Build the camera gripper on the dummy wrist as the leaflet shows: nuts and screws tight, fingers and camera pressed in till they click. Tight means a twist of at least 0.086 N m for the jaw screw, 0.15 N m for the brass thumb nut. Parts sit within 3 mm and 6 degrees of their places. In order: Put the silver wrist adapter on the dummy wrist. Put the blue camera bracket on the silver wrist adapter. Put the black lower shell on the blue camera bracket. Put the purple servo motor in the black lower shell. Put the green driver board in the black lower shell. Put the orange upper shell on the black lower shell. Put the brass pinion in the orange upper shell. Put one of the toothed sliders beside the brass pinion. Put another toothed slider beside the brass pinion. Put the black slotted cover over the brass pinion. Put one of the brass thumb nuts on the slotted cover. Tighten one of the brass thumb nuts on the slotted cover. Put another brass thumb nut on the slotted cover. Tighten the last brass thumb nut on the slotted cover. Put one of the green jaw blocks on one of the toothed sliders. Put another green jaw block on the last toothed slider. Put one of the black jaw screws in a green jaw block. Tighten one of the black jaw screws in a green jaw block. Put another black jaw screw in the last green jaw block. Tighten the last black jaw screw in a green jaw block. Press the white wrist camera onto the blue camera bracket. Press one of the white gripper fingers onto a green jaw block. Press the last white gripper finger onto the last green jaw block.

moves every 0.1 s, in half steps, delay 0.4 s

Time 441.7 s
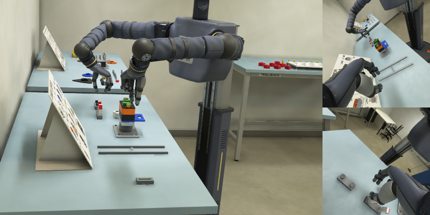C516 R433636792500600500593500536029t515525625i523569626m506568626r490540566l479539559e432567851 L485604635500600500530500405026t514474624i524433625m506433625r490460566l478461560e557553646

R500518500e498502494
R500504500500500500500e498504496
hold
hold
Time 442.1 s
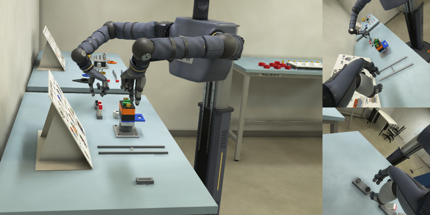C516 R428645802500600500593500537028t515525624i523569626m506568626r490540566l479539559e435569855 L485604635500600500530500405026t514474624i524433625m506433625r490460566l478461560e557553646

hold
hold
hold
hold
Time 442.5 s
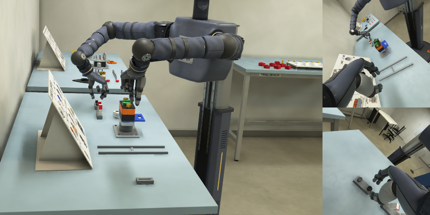C516 R428647802500600500593500537028t515525624i523569626m506568626r490540566l479539559e434569854 L485605635500600500530500405026t514474624i524433625m506433625r490460566l478461560e557554646

R501516502
R503532501
R502532499
R499524498
